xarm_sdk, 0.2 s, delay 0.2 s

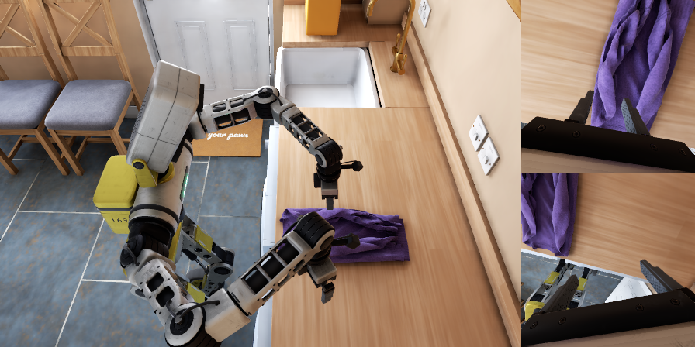R 457 -257 1152, 5 2 -100, 46 -89 0, 110. L 533 65 1017, 11 0 -99, -4 -100 0, 50. Base. Camera 387 -644 1998, -6 64 -77, 100 4 -4
right.set_servo_cartesian([457.2, -256.6, 1152.5, -180.0, -3.0, 27.3])
right.set_gripper_position(847)
left.set_servo_cartesian([532.7, 65.4, 1016.7, 180.0, -6.2, -2.2])
left.set_gripper_position(385)
base.move(0.0, 0.0, 0.0)

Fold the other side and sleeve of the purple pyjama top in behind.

right.set_servo_cartesian([457.0, -256.6, 1152.4, -179.9, -3.0, 27.3])
left.set_servo_cartesian([551.3, 64.9, 961.9, 180.2, -7.8, -0.2])
